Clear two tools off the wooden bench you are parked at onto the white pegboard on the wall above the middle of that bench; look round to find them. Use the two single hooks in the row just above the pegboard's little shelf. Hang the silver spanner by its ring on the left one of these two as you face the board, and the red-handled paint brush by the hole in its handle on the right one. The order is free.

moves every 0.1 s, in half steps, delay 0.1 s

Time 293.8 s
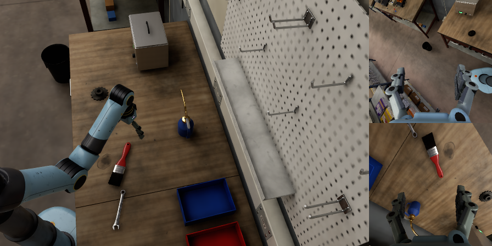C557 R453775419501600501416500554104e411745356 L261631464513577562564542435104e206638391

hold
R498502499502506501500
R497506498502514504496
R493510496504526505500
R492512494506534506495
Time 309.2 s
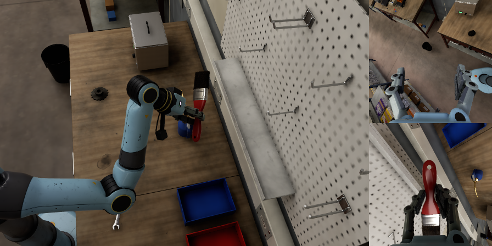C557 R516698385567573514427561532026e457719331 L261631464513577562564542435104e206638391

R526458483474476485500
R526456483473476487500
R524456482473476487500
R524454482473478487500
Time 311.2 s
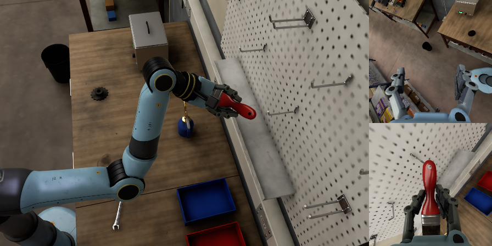C557 R537663371583555506462565435026e465700333 L261631464513577562564542435104e206638391

R511486509498500518500
R513480516497502527500
R516476520493502532500
R514474522494502534500
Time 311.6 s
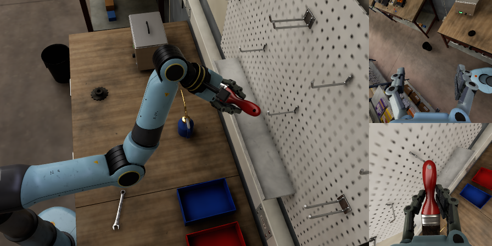C557 R539661373575566504453558434026e465693341 L261631464513577563564542435104e206638391

R514474519493502532500
R510478514496500524500
R506484509498500518500
R502490504499500509500
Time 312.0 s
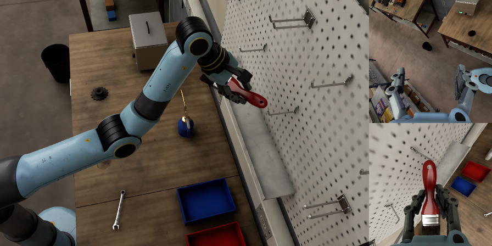C557 R542657376559580501442544432026e463673352 L261631464513577563564542435104e206638391

hold
hold
R500500500
R501500498
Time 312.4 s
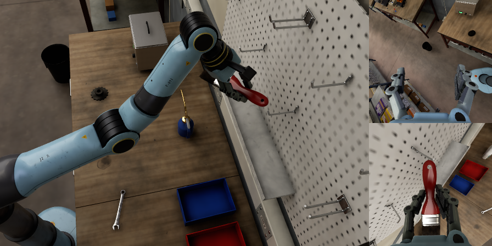C557 R542656377557582501441542432026e462669353 L261631464513577562564542435104e206638391

R504502491
R508502481
R509502475
R510502478
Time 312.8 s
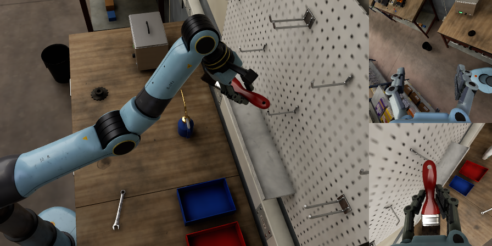C557 R544657375557582501440542432026e463669352 L261631464513577562564541435104e206638391

R508508488
R507514497
R507516500500502500500
R509518501
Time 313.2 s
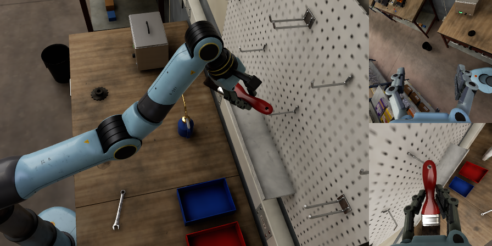C557 R545659372557582501440542432026e464670350 L261631464513577562564542435104e206638391

R509520501
R509518501
R507514500499498497500
R503510499499494494500
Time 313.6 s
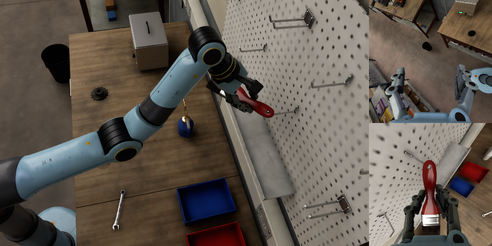C557 R547662373557582500440542432026e464672349 L261631464513577562564542435104e206638391

R499510497498490489500
R499510494496488485500
R501512491493484481500
R501514491493484478500
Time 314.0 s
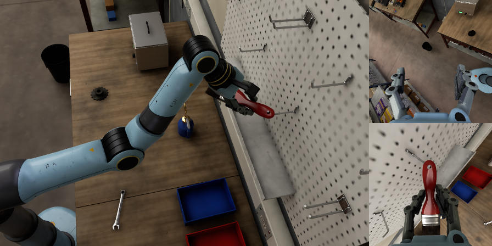C557 R548665372564577502449545427026e465680346 L261631464513577562564541435104e206638391

R501514491492482476500
R501514491489482476500
R502514489489484476500
R504514491489484476500
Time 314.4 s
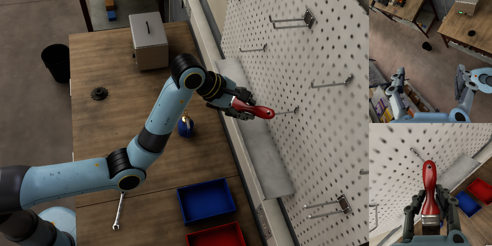C557 R548668371576565506466547418026e466692338 L261631464513577562564541435104e206638391

R506514492489484476500
R506514492488486478500
R507514490488486478500
R508514491488486478500
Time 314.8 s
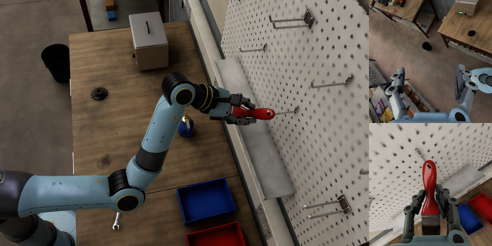C557 R548670369586551509483545412026e466701326 L261631464513577562564541435104e206638391

R508514488486486478500
R508512488483486482500
R507512486480486484500
R507510486478486486500
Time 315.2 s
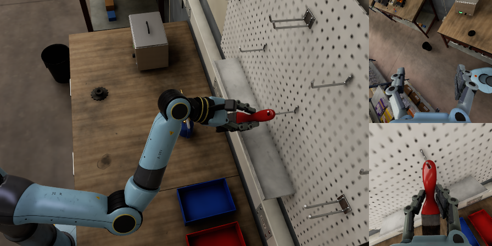C557 R550673367592538513499536407026e465706313 L261631464514577562564541435104e206638391

R509510487478486486500
R509510487480488484500
R510508485480488484500
R510508485478488486500
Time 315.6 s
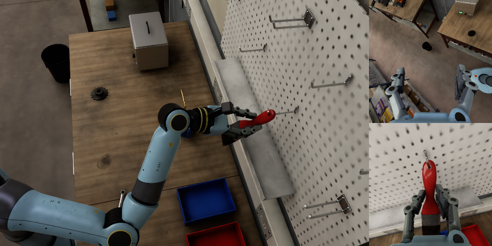C557 R552674365595528516511520403026e464705301 L261631464514577562564541435104e206638391

R511506488480490487500
R509506489483492489500
R508504491487494491500
R509504494488496492500
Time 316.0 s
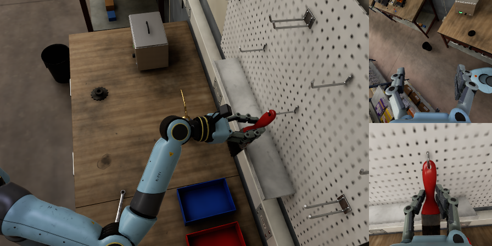C557 R553675362596520520519505402026e463702291 L261631464514577562564541435104e206638391

R516504498493498493500
R523504501
R526504505501500496500
R521504504
